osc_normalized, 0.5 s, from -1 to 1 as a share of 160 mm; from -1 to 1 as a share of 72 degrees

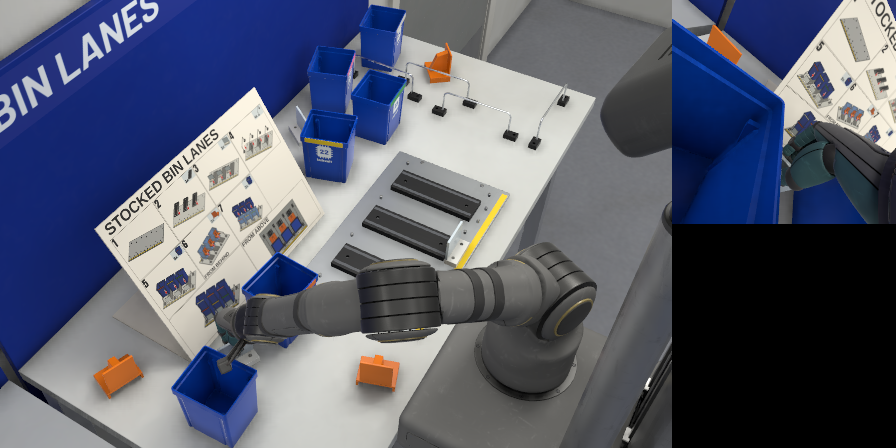R 504 146 45, 0 0 -100, 93 -37 0, 3, tips 13 31 105, 18 47 106, 4 46 105. Base. Camera -34 682 1159, 36 -57 -74, -85 -52 -1

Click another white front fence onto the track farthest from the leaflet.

[0.000, -0.003, 0.207, 0.000, 0.000, 0.000, 1.00, 0.025, 0.174, -0.107, -0.011, -0.103, -0.066, -0.001, -0.045, -0.033, 0.000, 0.000, 0.000]
